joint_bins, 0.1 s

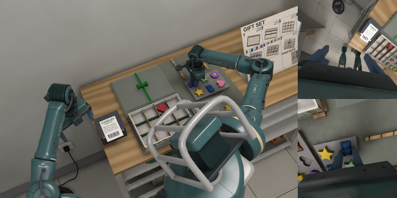R joints 84 72 -96 86 -91 78 -56, 452 -465 898, 0 0 -100, 94 -33 0, 28. L joints 116 32 -88 83 -70 107 -126, 477 158 1189, 0 0 -100, 0 -100 0, 110. Torso joints 406. Base. Camera -156 323 2147, 46 -36 -81, -69 -72 -7

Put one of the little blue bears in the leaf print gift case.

130 129 129 129 128 131 128 49 128 128 128 128 128 128 128 255 128 128 128 128
